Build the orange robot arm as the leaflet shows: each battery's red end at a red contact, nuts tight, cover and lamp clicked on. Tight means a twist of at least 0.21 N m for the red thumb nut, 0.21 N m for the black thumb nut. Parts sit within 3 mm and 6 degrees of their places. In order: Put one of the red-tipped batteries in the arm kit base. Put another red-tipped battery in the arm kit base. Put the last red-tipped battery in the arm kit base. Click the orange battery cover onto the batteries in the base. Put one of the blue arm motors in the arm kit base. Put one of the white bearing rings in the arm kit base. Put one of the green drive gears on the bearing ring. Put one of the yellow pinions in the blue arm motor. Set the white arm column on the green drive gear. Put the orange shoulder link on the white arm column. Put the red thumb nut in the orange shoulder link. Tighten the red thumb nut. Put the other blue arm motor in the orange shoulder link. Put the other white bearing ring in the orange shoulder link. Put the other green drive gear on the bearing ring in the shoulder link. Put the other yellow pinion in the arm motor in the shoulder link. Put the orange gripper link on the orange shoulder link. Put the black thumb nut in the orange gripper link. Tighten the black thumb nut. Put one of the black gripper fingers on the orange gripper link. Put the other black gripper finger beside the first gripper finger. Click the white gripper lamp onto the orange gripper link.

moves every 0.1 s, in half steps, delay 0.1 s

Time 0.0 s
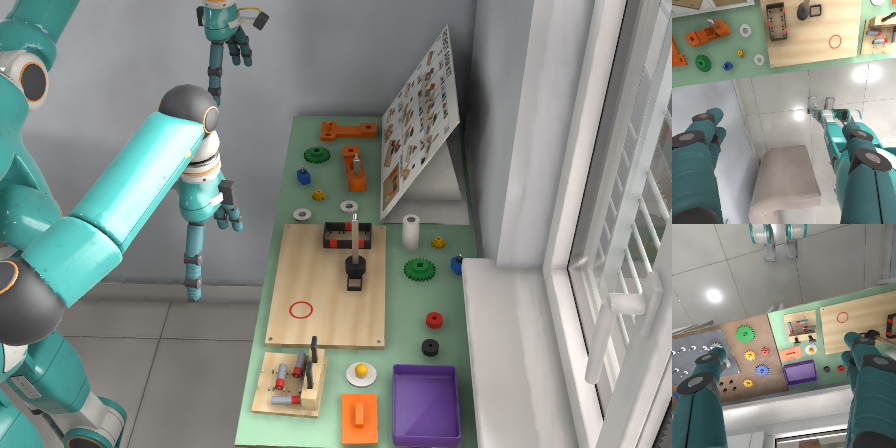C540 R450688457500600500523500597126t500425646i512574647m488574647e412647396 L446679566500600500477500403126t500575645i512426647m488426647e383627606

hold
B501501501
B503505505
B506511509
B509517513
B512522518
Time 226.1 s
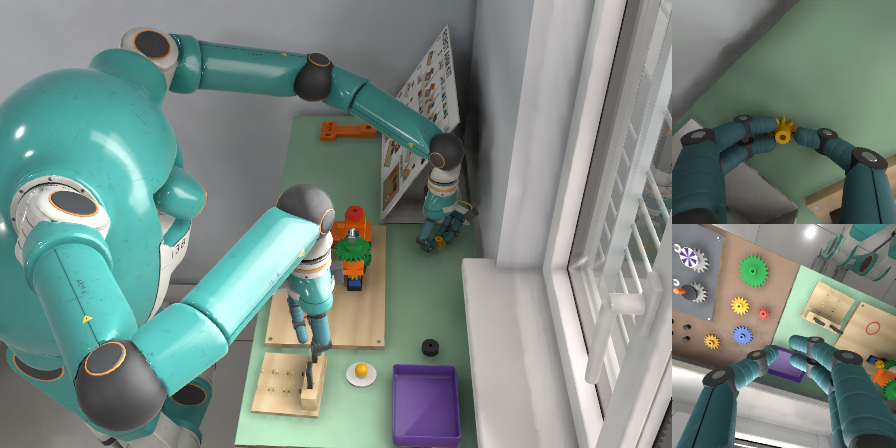C540 R486712438500600500465500594011t500485645i512513646m488514647e440663380 L545776560500600500431500428017t500519630i512485631m488485631e482695594

Lt500496498i500503499m500503499
hold
hold
L500484500
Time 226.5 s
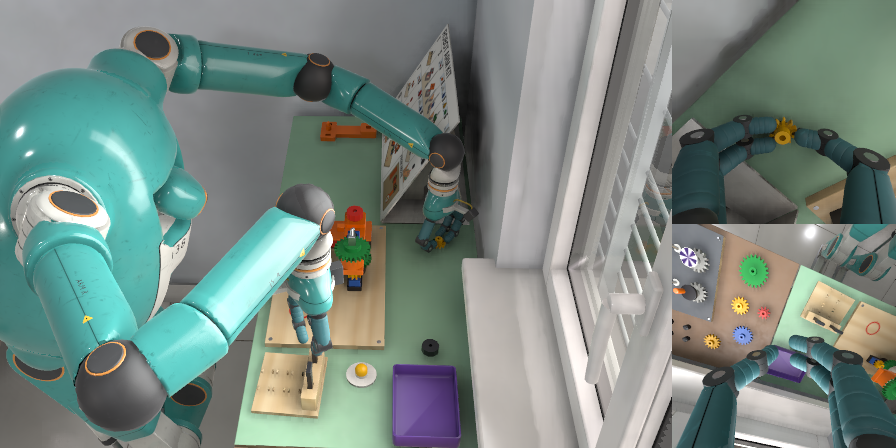C540 R486712438500600500465500594011t500485645i512513646m488514647e440663380 L545776560500600500431500428017t500519629i512485631m488485631e482695594

L498466500
L494440497
L487424493
L472412479500498500500
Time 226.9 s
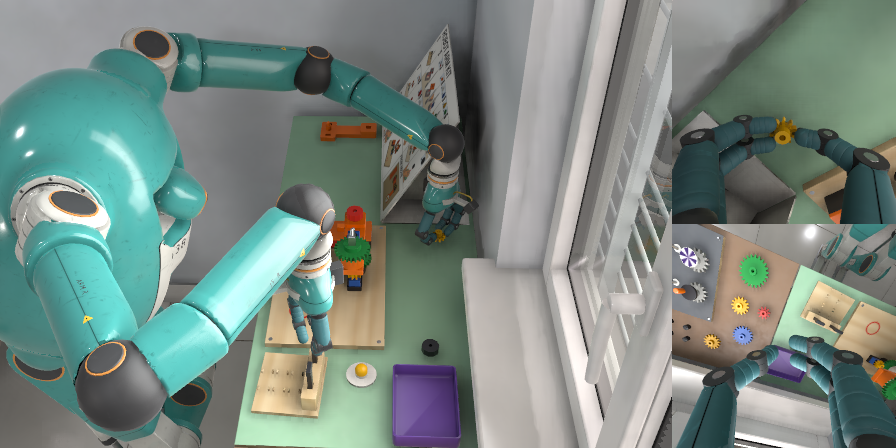C540 R486712438500600500465500594011t500485645i512513646m488514647e440663380 L545769560500600500430500428017t500519629i512485631m488485631e482692597

L453418465500496502500
L441428451500494502500
L432440442500494500500
L430446440500494500500e501468506
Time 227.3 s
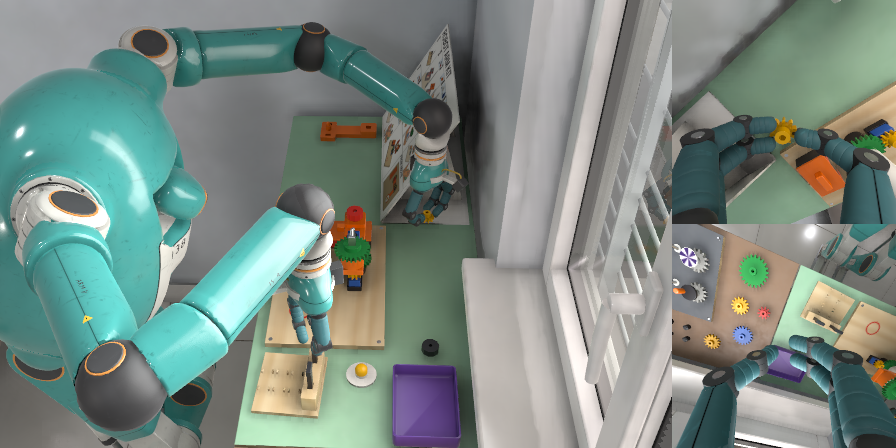C540 R486712438500600500465500594011t500485645i512513646m488514647e440663380 L536752553501600500432501426017t500519629i512485631m488485631e482683603

L430450442500494502500
L430450440500494502500
L430450438500494502500
L432450440500494502500
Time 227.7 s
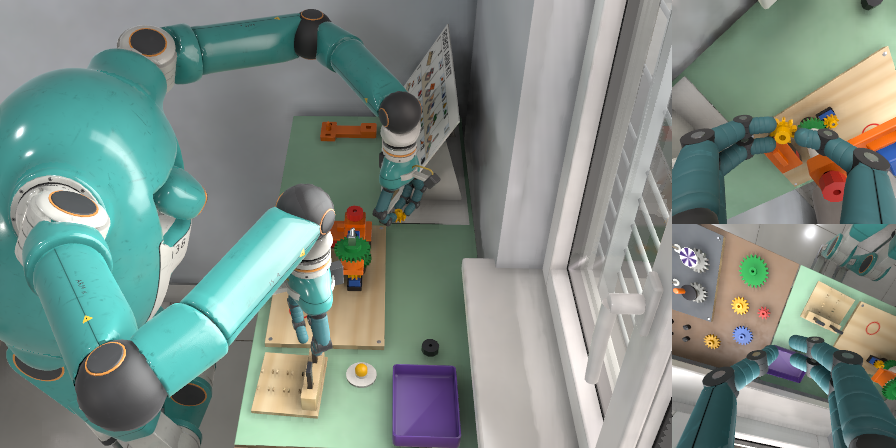C540 R486712438500600500465500594011t500485645i512513646m488514647e440663380 L521740540501600501436501423017t500519629i512485631m488485631e482677604

L434452443500494502500
L439458447
L450468456500496500500
L463486468
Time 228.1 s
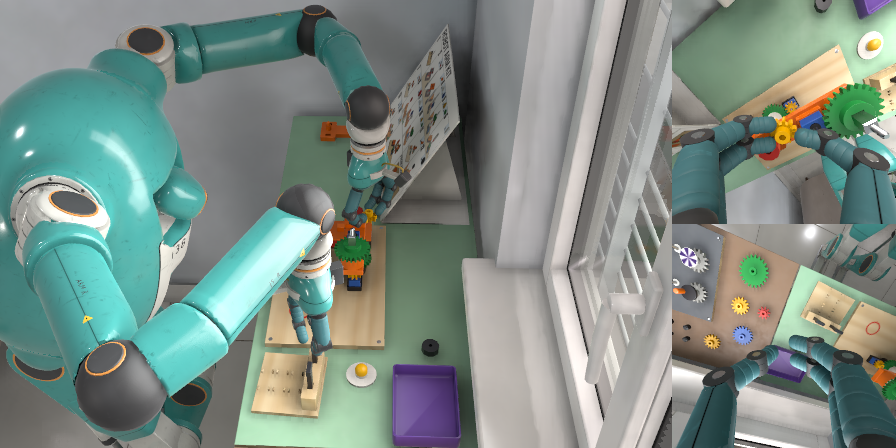C540 R486712438500600500465500594011t500485645i512513646m488514647e440663380 L507730527501600501439501421017t500519629i512485631m488485631e485673598

L474500477
L485504488
hold
hold
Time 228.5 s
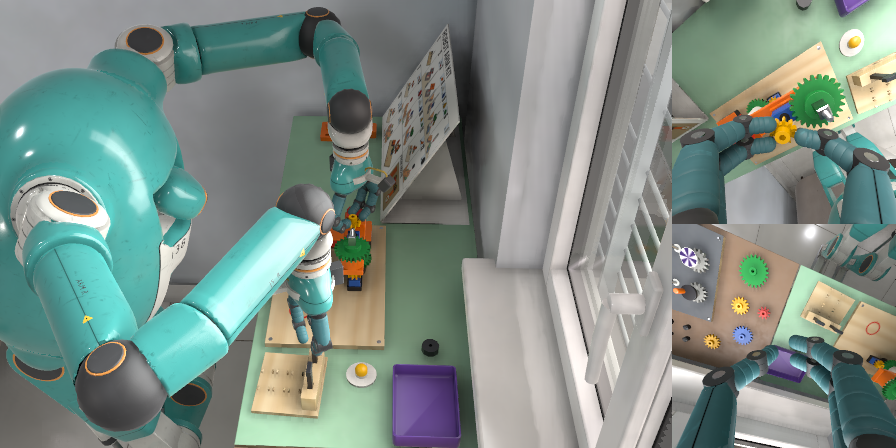C540 R486712438500600500465500594011t500485645i512513646m488514647e440663380 L500728522501600501440501420017t500519629i512485631m488485631e486672595

hold
hold
L502502498502500500500
L502504496504500498500
L502508496
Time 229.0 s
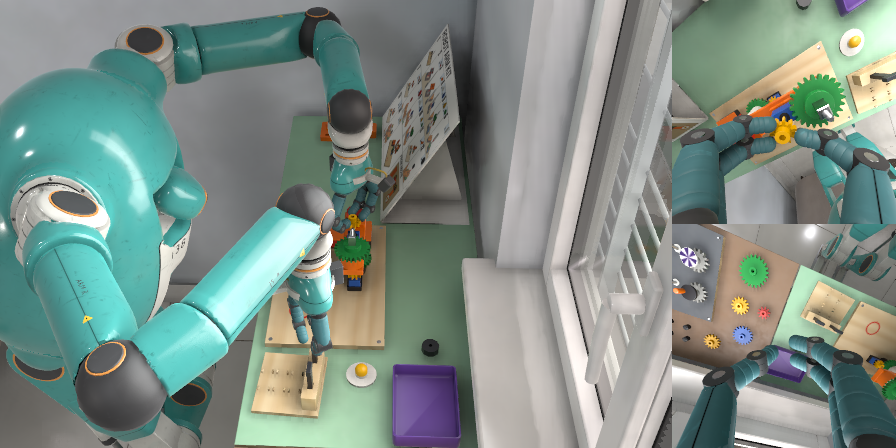C540 R486712438500600500465500594011t500485645i512513646m488514647e440663380 L501728522501600501440501420017t500519629i512485631m488485631e486672594

L500512498
L498516500
L500516500
L500516500
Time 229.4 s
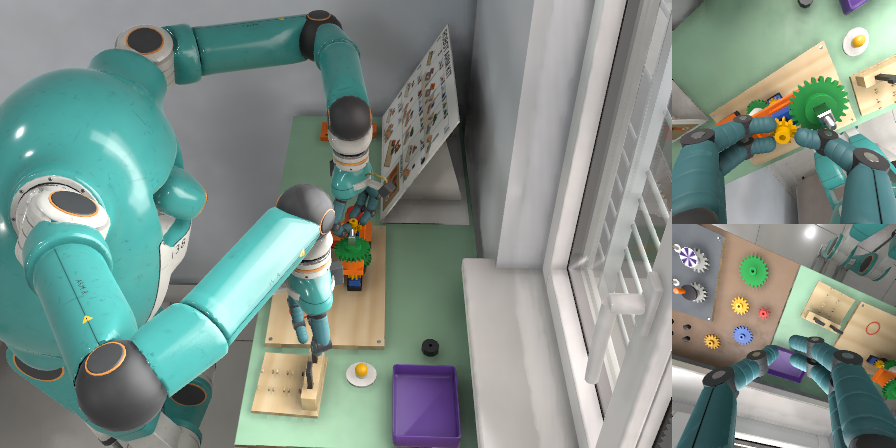C540 R486712438500600500465500594011t500485645i512513646m488514647e440663380 L501731521501600502440503420017t500519629i512485631m488485631e486673593

L500514500
hold
hold
hold
